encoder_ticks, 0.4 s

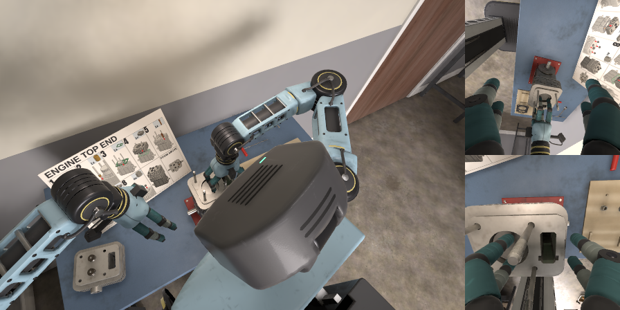R joints 101 53 -105 137 -90 80 5, 325 -139 195, 0 2 -100, -21 -98 -2, 75, tips 18 -46 131, 19 45 131, -19 45 131, -19 -46 131. L joints 99 59 -73 136 -66 86 84, 312 107 339, 2 -31 -95, 100 6 0, 112, tips 19 67 131, 19 -66 131, -19 -66 131, -19 66 131. Torso joints 732. Base. Camera 51 108 923, 38 -38 -84, -64 -76 6
3202,2652,857,3603,1030,2957,2102,75,18,-46,131,19,45,131,-19,45,131,-19,-46,131,3179,2723,1222,3598,1296,3026,3005,112,19,67,131,19,-66,131,-19,-66,131,-19,66,131,732,0,0,2048

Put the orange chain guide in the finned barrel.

3312,2656,944,3583,1202,3037,2076,76,18,-46,131,19,46,131,-19,46,131,-19,-46,131,3185,2721,1227,3593,1304,3031,3006,111,19,67,131,19,-66,131,-19,-66,131,-19,66,131,728,0,0,2048
